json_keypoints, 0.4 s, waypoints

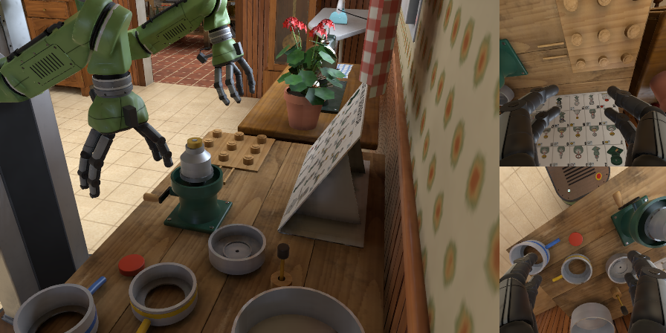R 457 -143 212, 0 1 -100, 35 94 1, 126, tips 19 -73 146, 18 73 147, -18 73 146, -18 -73 146. L 438 342 206, 34 0 -94, 0 100 0, 69, tips 19 43 146, 18 -43 146, -18 -43 146, -18 42 146. Base. Camera 924 -623 574, -37 79 -48, 90 43 1
{"right": {"points": [456.2, -145.0, 332.3, 430.9, -211.8, 211.4, 482.3, -75.1, 213.3], "thumb": [18.7, -72.7, 146.3], "index": [18.4, 72.8, 146.8], "middle": [-18.4, 73.1, 146.3], "ring": [-18.4, -72.9, 146.2]}, "left": {"points": [397.2, 342.0, 318.6, 438.0, 386.4, 205.7, 437.6, 297.0, 205.8], "thumb": [18.6, 42.6, 146.1], "index": [18.4, -42.8, 146.3], "middle": [-18.4, -42.8, 146.3], "ring": [-18.4, 42.4, 146.3]}, "base": [0.0, 0.0, 0.000]}

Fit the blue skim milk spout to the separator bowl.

{"right": {"points": [446.8, -273.8, 257.0, 421.1, -341.8, 136.8, 473.7, -205.5, 137.2], "index": [18.4, 73.5, 146.1], "middle": [-18.4, 73.5, 146.2], "ring": [-18.4, -72.9, 146.1]}, "left": {"points": [397.3, 341.5, 318.8, 438.0, 386.4, 205.8, 437.7, 296.3, 205.9], "thumb": [18.6, 42.8, 146.1], "index": [18.4, -43.4, 146.3], "middle": [-18.4, -43.1, 146.3], "ring": [-18.4, 42.7, 146.3]}, "base": [0.0, 0.2, 0.000]}
